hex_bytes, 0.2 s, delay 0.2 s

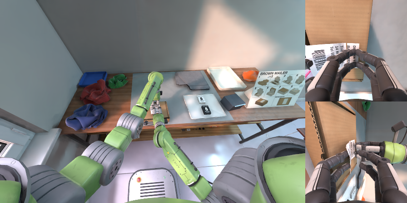R 26 624 403, -9 39 92, -4 -92 39, 22, tips 18 -24 147, 18 14 146, -18 15 146, -18 -24 147. L 17 658 491, 0 100 1, -10 -1 99, 0, tips 18 4 146, 18 -6 146, -18 -4 146, -18 6 146. Base. Head -4 52. Camera 742, 0 79 61, 100 0 0

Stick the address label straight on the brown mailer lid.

8087FE7FB800800800D598008008008008008008008008008008008008068017FA800800800FFF800800800800800800800800800800800800800800800800800
